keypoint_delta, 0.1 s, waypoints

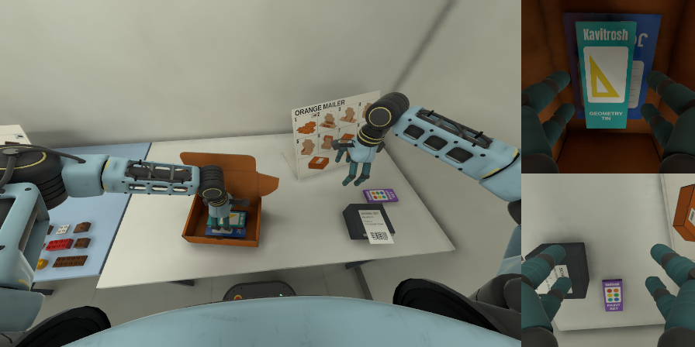R 286 457 348, -1 100 -1, 2 1 100, 79, tips 19 -48 131, 19 48 131, -19 48 131, -19 -47 131. L -124 589 243, 0 100 0, -6 0 -100, 70, tips 19 43 131, 19 -44 131, -19 -43 131, -19 43 131. Base. Head -4 54. Camera 653, 0 81 59, 100 0 0

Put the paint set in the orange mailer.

R566514513498501507506500498t500500500i500500500m500500500r500500500 L501489500500501504499501496t500500500i500500500m500500500r500501500 B500499501 E498499
